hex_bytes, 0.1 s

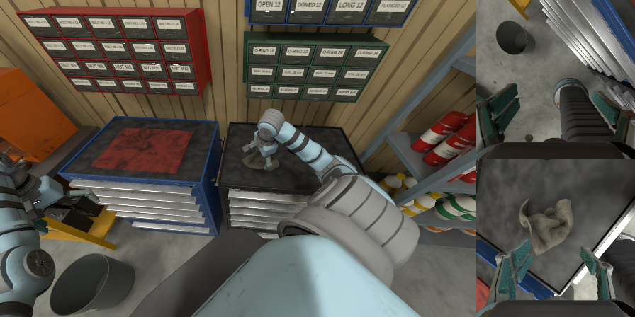R 96 496 439, 1 96 29, 40 26 -88, 86. L -506 480 190, 0 100 0, 76 0 65, 120. Camera 609, 0 76 65, 100 0 0

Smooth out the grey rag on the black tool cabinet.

81680A84778E7E48C157D800800800800800800000
